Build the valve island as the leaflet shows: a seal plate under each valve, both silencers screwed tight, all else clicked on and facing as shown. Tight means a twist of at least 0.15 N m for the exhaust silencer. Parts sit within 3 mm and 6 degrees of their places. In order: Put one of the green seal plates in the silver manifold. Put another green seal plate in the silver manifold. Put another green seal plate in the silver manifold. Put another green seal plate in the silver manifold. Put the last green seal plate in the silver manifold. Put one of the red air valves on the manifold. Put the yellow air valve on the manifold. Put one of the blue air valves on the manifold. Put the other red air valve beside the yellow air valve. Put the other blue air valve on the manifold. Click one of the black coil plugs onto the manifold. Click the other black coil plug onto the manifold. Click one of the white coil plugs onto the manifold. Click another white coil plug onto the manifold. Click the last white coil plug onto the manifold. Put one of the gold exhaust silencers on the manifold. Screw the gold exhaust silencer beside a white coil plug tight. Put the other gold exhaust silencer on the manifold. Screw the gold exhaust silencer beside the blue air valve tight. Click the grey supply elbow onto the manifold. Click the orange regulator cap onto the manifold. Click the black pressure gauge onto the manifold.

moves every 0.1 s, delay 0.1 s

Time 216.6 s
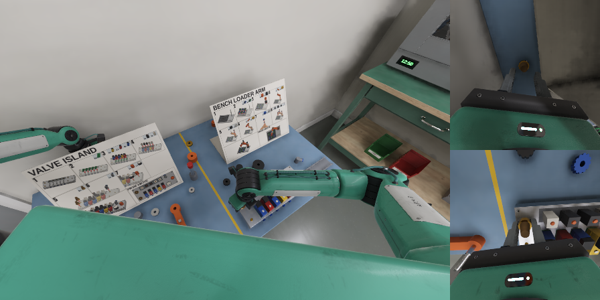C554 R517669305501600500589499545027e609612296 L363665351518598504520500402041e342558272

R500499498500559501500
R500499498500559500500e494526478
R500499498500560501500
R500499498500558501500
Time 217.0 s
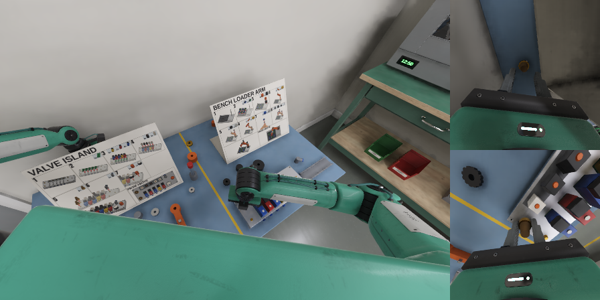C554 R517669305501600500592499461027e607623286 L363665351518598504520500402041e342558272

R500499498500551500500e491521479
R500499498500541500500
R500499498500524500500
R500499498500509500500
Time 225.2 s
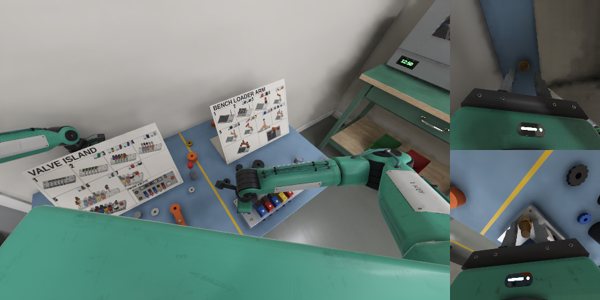C554 R517669305500600500486500599034e608595309 L363665351518598504520500402041e342558273

R501499499500443500500
R501499499500442500500e491472516
R501499499500442500500
R501499499500443500500
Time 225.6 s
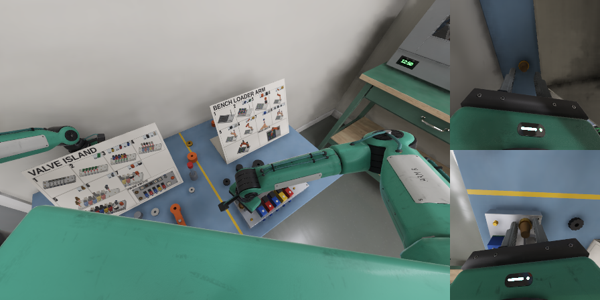C554 R517669305500600500416500555034e604584315 L363665351518598504520500402041e342558273

R500500499500442500500
R500499499500442500500
R501499499500442500500
R501499499500444501500e484473511
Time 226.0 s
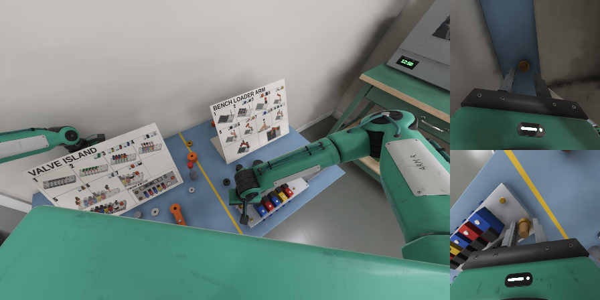C554 R517669305500600500401500483034e600576319 L363665351518598504520500402041e342558273

R501499499500451500500
R501499499500463500483
R500499499500492500500
R500499499499523501500
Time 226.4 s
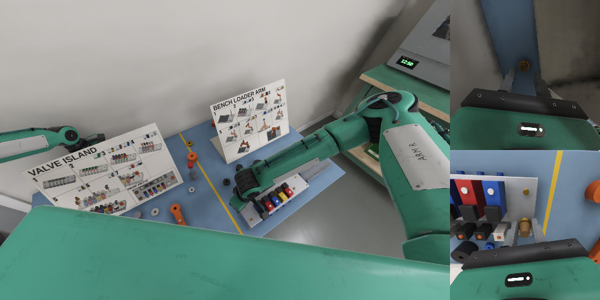C554 R517669305500600500428500431028e594566323 L363665351518598504520500402041e342558272

R500499499500545501500
R500500499500555500500
R500500499500558500500
R500500499500559500500
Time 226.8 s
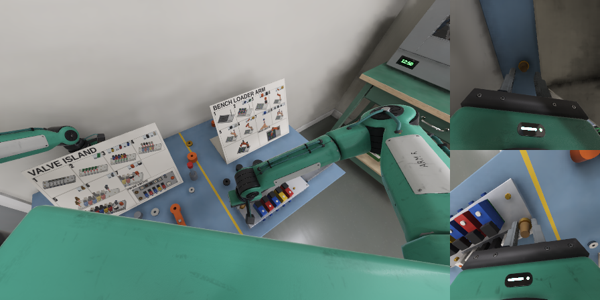C554 R517669305500600500400500497028e600576319 L363665351518598504520500402041e342558272

R500500499500559500500
R500500499500559501500
R500500499500559501500e511525486
R500500499500558500500
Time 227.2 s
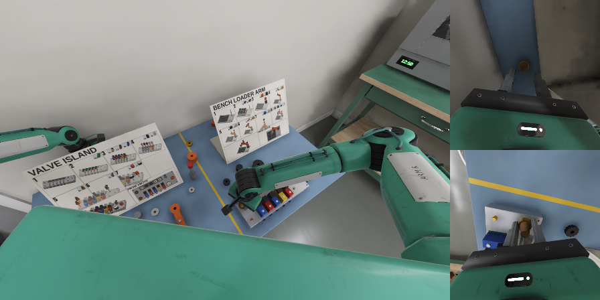C554 R517669305500600500433500574028e605587313 L363665351518598504520500402041e342558272

R500500499500558500500
R500500499500558500500
R500500498500558501500e506525484
R500500498500558501500
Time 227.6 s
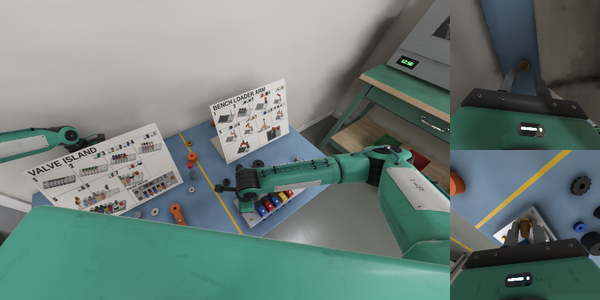C554 R517669305500600500512500599028e608598306 L363665351518598504520500402041e342558272

R500500498500559500500
R500500498500558500500
R500500498500558501500
R500500498500558501500e500525480
